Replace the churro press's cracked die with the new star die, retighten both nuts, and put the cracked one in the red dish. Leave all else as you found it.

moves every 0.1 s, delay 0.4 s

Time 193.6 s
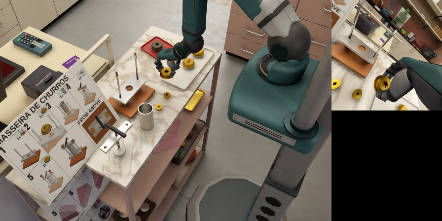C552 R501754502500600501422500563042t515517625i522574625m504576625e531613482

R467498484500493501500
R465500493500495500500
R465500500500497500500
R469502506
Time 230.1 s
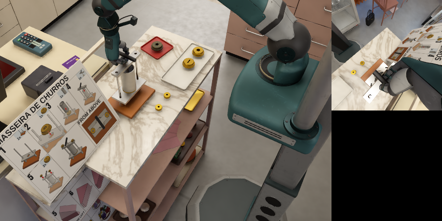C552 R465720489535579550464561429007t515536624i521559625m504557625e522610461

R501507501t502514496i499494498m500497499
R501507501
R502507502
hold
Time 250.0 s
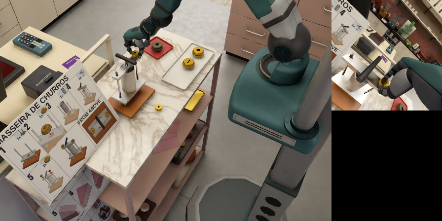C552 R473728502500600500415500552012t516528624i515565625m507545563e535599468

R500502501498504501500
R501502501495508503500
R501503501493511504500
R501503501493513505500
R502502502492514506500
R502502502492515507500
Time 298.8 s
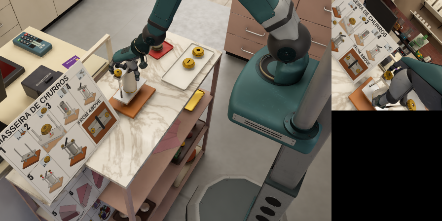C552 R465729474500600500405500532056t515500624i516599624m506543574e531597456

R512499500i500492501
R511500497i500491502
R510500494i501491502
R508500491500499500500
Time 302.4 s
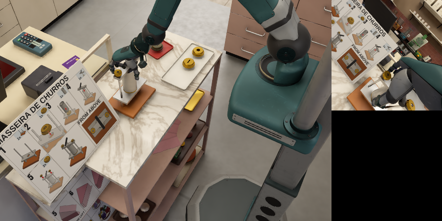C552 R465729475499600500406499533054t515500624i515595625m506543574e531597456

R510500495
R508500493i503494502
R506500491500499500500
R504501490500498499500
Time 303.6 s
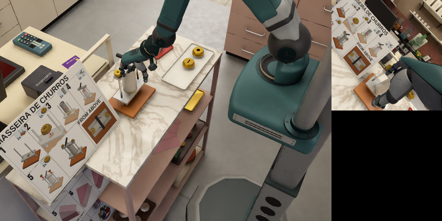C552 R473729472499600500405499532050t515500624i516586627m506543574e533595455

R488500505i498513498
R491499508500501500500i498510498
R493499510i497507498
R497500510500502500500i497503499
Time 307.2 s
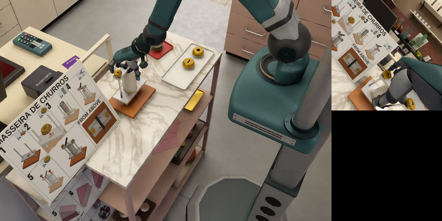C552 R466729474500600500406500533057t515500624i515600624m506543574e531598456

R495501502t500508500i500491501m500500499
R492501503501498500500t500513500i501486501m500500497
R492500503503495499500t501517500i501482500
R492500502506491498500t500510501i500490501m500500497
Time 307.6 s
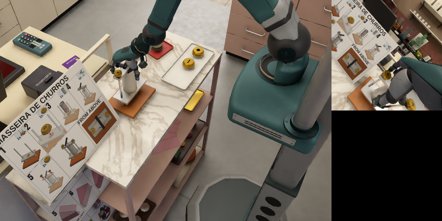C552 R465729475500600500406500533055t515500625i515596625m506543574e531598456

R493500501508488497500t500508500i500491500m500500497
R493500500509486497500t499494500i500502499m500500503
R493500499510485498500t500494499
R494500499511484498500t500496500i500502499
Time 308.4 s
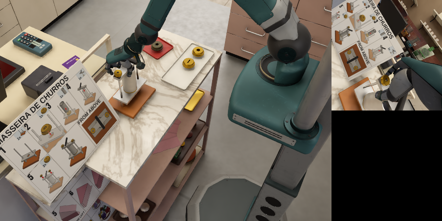C552 R460730477503599515401501512034t515513625i515582626m506543572e528600456

R500501498510488501500t500506499i500494499m500500499
R499500499509489501500t500501500i500498500m500500501
R500500499508491501500t500505499i500494499m500499500
R501500499506494501500t499500500i500499500m500500501
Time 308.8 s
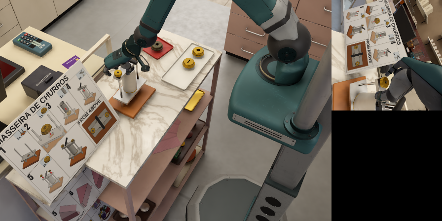C552 R459730477499595531401502490032t515515625i515580626m506543574e528600455

hold
R500500500i500502501
R499500500500500500500
Rt500504500i500496500
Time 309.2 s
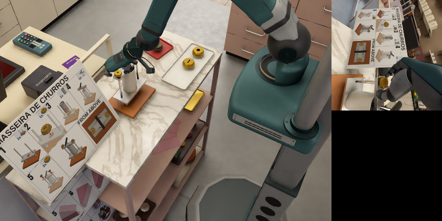C552 R458730477492590542403504474025t516519624i515575625m506543574e527601454

R500500500i500494500
hold
Rt500504500i500495500
Ri500494500
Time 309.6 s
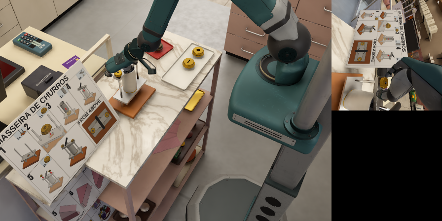C552 R458730477490589544404503472026t515519624i515576626m506543574e527601454

Rt500503500i500494499
Rt500503500i500494500
Rt500504500i500499500
Rt500499500i500499500
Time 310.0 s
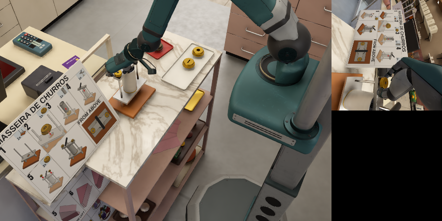C552 R458730477490589544404504472019t515523624i515570626m506543574e527601454

Rt501505499i501493498m500500499
Rt501512497i502485496m500500497
Rt502518495i503481494
Rm500500497
Rt501516496i502484495m500500497
Ri502482494m500500497
Rt501517495m500500497
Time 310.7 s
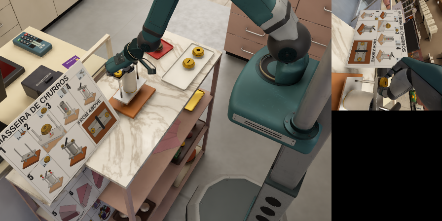C552 R458730477490589544404503472013t515526624i515565625m506544573e527601454

Rt501512497i502486496m500500497
R501500501499501500500t500507499i501492498m500500497
R500499501497503499500m500500497
R500499501495505499500t500508498i501490497m500500497
R500499501493507498500t501510498i502488497m500500497
R500499502492509498500t501507498i502491498m500501498
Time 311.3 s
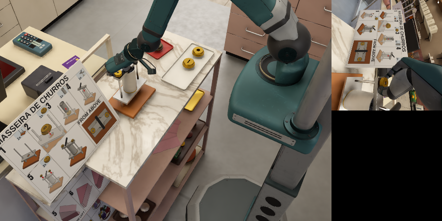C552 R458730477490589544404503472012t515527624i515565625m506544567e527601454

R500499502492510499500
R499499502491511499500m500501499
R499500502490512499500
R500500503490514499500
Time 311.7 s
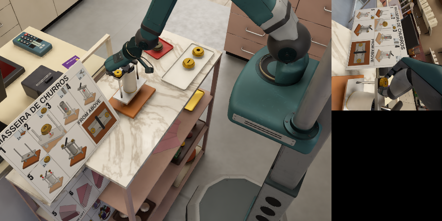C552 R458730477496592538402504480012t514527624i515565625m506544564e527600454

R500499503489515500500t502508499
R501499503489516501500
R501500503489516501500i500492498
R501500502489516501500t502508498
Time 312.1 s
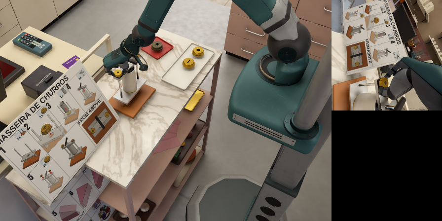C552 R458730477502597526400503495013t514526624i516565626m506545563e527600455

R501500502489517502500
R501500503490517503500t502510498i501489497
R501500502490516504500t502508498i501491497
R502500502491516504500i501491498
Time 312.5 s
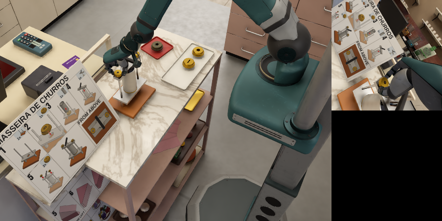C552 R458729477505599510402504517013t514527624i515565626m506545562e528600456

R502500502491515504500
R502500502492513504500
R502500502493512504500
R502500502494511504500
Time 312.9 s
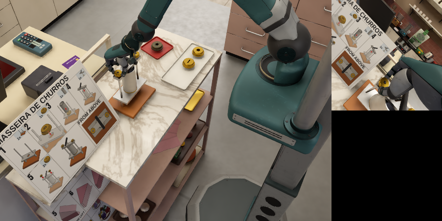C552 R458729477501600494408503539013t514527624i515565625m506545562e528601457

R501500501495509504500
R501500501496507503500
hold
hold
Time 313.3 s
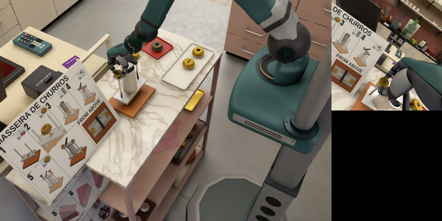C552 R458729477493598484417504556013t515527624i515565626m506545562e529600458

Rt501506499i501493498
Rt500502499i500497499
Rt500499500i500501500
Rt500497500i500503500
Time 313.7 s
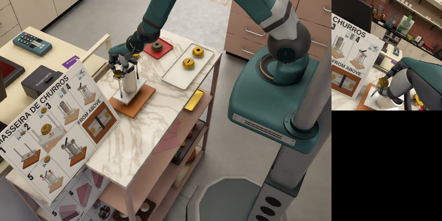C552 R458729477489597480421503562013t515527624i515565626m506545562e529601458

Rt500495500i500505500
Rt500491500i500510500m500500502
Rt500495500i500508500m500499506
Ri500504500
Rm500500506
R500500500502497499500m500500506
R499500499503494497500m500500505
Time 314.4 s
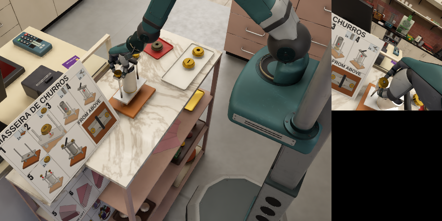C552 R458729478489597480421503562021t515521624i515571626m506545563e529601458

R499500499505491496500m500499504
R499500499506490496500m500500502
R499500498507488496500
R499499498508487496500
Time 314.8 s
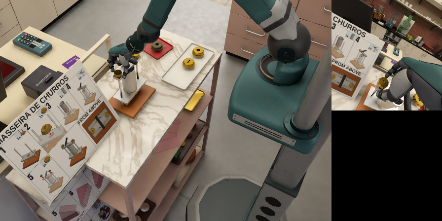C552 R458729478489598481421503561026t514519624i515575626m506544570e529601458

R499500498508486496500
R499500498509485496500
R499500498510484496500
R499500498510483497500
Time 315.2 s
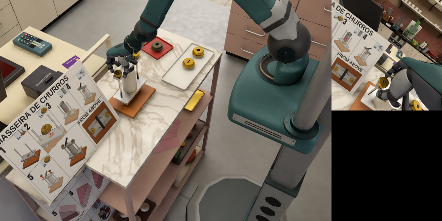C552 R458730477497599488413503549026t514519624i515575626m506544574e528601458

R499500498511483498500
R500500498511483498500
R500500498511484499500
R501500497511484499500
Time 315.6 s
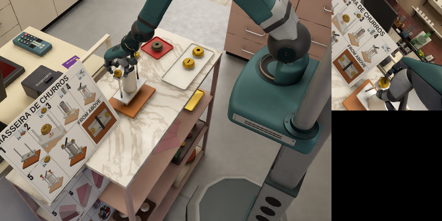C552 R458730477504600501405504530026t514519624i515575626m506544574e528601457

R501500497510485500500
R501500498510486501500
R501501498510488501500
R501501498509489501500
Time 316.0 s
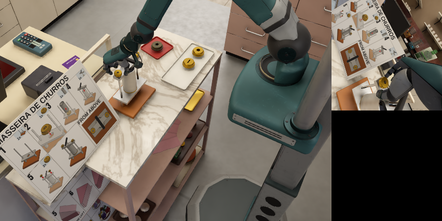C552 R458730477504598517400503507026t514519624i515575626m506544574e528601456

R501501498508490501500
R501501499508491501500
R501501499507492502500
R501500499506494502500
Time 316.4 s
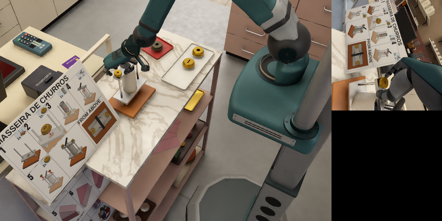C552 R458730477499595532401503488026t514519624i515575626m506544574e527600455

hold
R500500500501499500500
R500500500
Rt500505501i500494500
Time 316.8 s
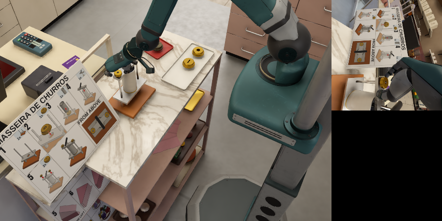C552 R458730477492590542403504475026t514519624i515575626m506544574e527601454

hold
Ri500494500
Rt500506500i500493500
Rt500506499i500493499
Rt500507499i500493499
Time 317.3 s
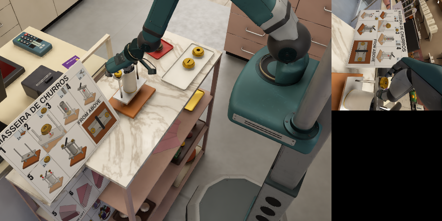C552 R458730476490589544404504472024t515519624i515574626m506544574e527601454

Rt501502499i501497499
Rt501508498i502491498m500500499
Rt502514496i503484495m500500497
Rt502519495i503479494
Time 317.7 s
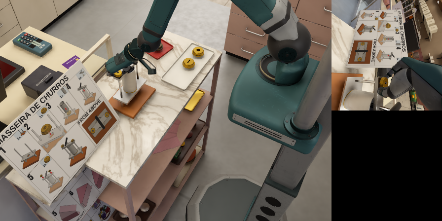C552 R458730476490589544404503472014t515526625i515567626m507544574e527601454

Rm500500497
Rm500500497
Rm500500497
Rm500500497
hold
R500500500499501500500m500500497
R500500501497503499500
R500500501495505499500
R500500501494507499500m500500497
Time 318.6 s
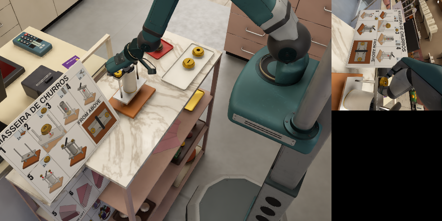C552 R458730477491589544404504472012t515528624i515565626m507544568e527601454

R500500502493508498500
R499500502492510498500
R499500502491511499500
R499500503490513499500
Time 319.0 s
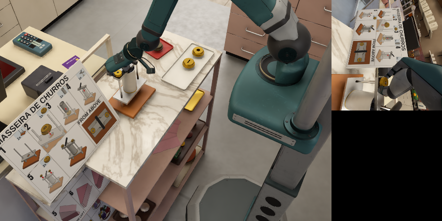C552 R458730477493591541403503476011t515528624i515565626m507544566e527601454

R500500503490514499500
R500500503489515500500
R500500503489516500500
R500500503489516501500
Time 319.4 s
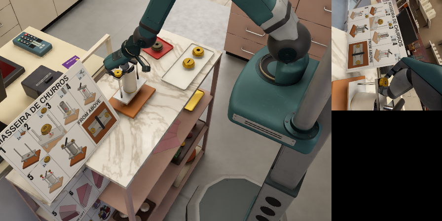C552 R458730477499595531401503489012t514527624i515565626m507544563e527600455

R500500502489516502500
R501500502489517502500
R501500503489517503500t503513497i502486496m500501499
R501500503490516503500t502508498i501491497
